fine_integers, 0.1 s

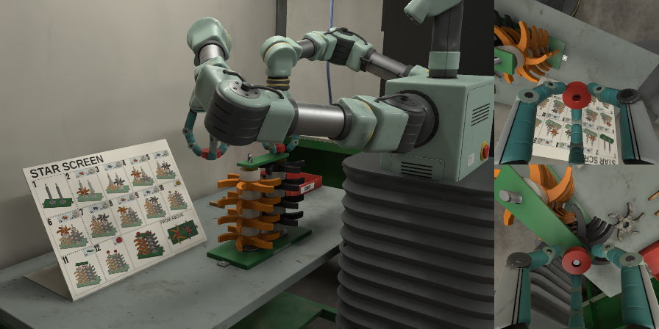R 402 115 1040, 0 0 -100, 32 -95 0, 53, tips 0 -35 147, 30 17 147, -30 17 147. L 392 391 1078, 0 0 -100, -76 65 0, 37, tips 0 27 146, 24 -13 146, -22 -13 146. Base. Camera -348 1234 1331, 59 -77 -25, -80 -61 1
40152,11522,104030,30988,5059,-35,5338,0,-3478,14671,3029,1709,14655,-3002,1702,14665,39153,39057,107768,13207,-28503,46,3692,0,2667,14593,2357,-1303,14623,-2237,-1281,14563,0,0,0

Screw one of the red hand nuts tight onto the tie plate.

40124,11517,104004,27176,15705,-45,5316,0,-3414,14673,2968,1736,14681,-3030,1712,14672,39148,39054,107790,13209,-28504,44,2165,0,1304,14081,543,-39,13722,-728,-402,13866,13,19,1
